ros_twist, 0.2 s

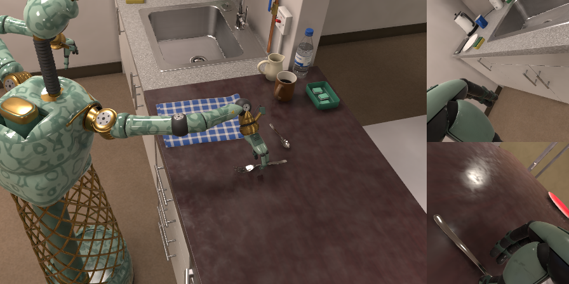R 293 -632 32, 7 -5 -100, -56 -83 0, 26, tips 12 20 104, 18 59 105, 3 59 106. L 329 191 105, 0 0 -100, -94 -34 0, 81, tips 13 10 103, 18 -89 104, 3 -89 105. Camera -709 -927 1173, 63 30 -72, 48 -88 5

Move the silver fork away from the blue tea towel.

right_twist: {linear: {x: 0.007, y: -0.008, z: -0.065}, angular: {x: 0.00, y: 0.00, z: 0.00}}
right_gripper: {position: 0.027}
right_thumb: {thumb_x: 0.000, thumb_y: 0.000, thumb_z: 0.000}
right_index: {index_x: 0.000, index_y: 0.000, index_z: 0.000}
right_middle: {middle_x: 0.000, middle_y: 0.000, middle_z: 0.000}
left_twist: {linear: {x: 0.001, y: -0.001, z: 0.000}, angular: {x: 0.00, y: 0.00, z: 0.00}}
left_gripper: {position: 0.081}
left_thumb: {thumb_x: 0.000, thumb_y: 0.000, thumb_z: 0.000}
left_index: {index_x: 0.000, index_y: 0.000, index_z: 0.000}
left_middle: {middle_x: 0.000, middle_y: 0.000, middle_z: 0.000}
